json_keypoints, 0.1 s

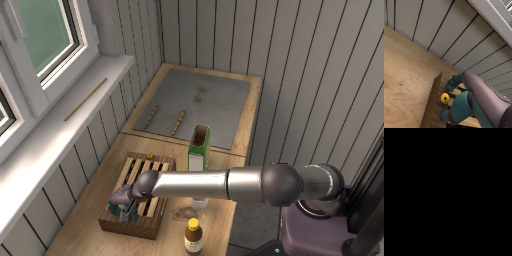R 654 213 110, -2 0 -100, 99 -16 -2, 52, tips 15 13 125, 23 80 125, 6 80 125, -10 40 63, -21 38 57. Base. Camera 283 711 1052, 20 -70 -69, -96 -27 -1
{"arm": {"points": [656.2, 213.2, 229.8, 617.9, 219.0, 110.6, 689.1, 207.4, 109.0], "thumb": [15.4, 12.9, 124.5], "index": [23.5, 80.3, 125.4], "middle": [5.9, 79.9, 125.0], "ring": [-9.7, 40.5, 63.0], "little": [-21.0, 38.3, 57.0]}, "base": [0.0, 0.0, 0.000]}

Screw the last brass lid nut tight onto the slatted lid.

{"arm": {"points": [655.9, 213.3, 233.8, 620.9, 201.7, 114.0, 689.5, 224.3, 113.6], "thumb": [15.5, 13.0, 124.5], "index": [23.6, 81.0, 125.6], "middle": [5.8, 80.0, 125.0], "ring": [-9.7, 40.5, 65.0], "little": [-21.0, 38.3, 59.0]}, "base": [0.0, 0.1, 0.000]}
